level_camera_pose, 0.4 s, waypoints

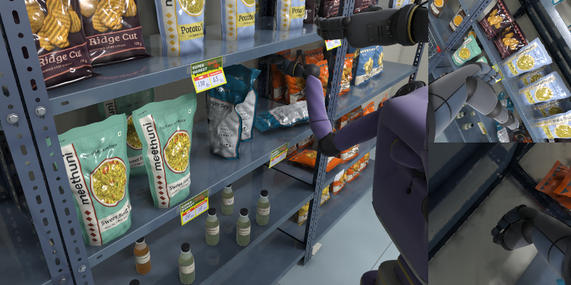R 199 350 1402, -100 -4 1, 2 -4 100, 0, tips 17 37 105, 26 46 106, 7 46 106. L 258 95 703, -5 2 100, 95 -31 5, 83, tips 17 11 104, 26 -92 107, 7 -92 107. Camera 1547, 0 46 89, 100 1 0
R550587601400496501502496600000t500500500i500500500m500500500 L565524426495502600595469505083t500500500i500500500m500500500

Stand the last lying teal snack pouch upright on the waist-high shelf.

R549589601401489502502499600001t500502499i500498500m500499500
